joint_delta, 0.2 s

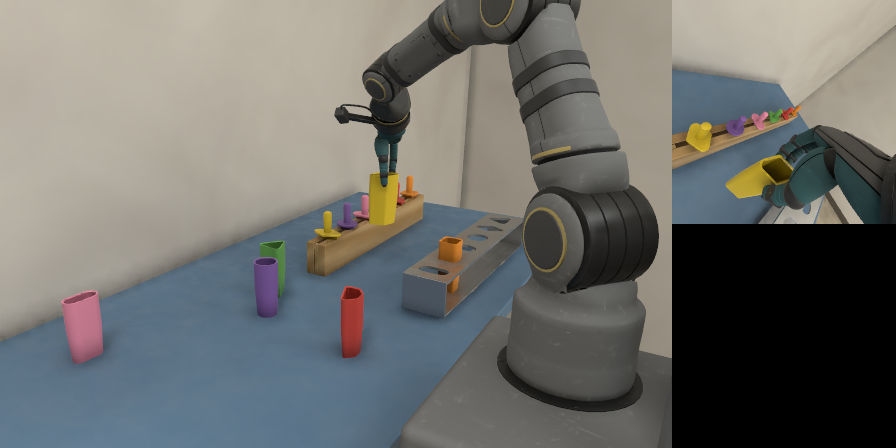R joints 40 23 7 92 -39 41 62, 462 -335 202, 1 0 -100, 32 -95 0, 29, tips 12 17 105, 20 59 106, 5 59 106. Torso joints 588. Base. Camera -25 620 452, 50 -81 -30, -85 -53 1

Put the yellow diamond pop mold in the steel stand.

R529543454442503541543485t501506499i499497499m500497499
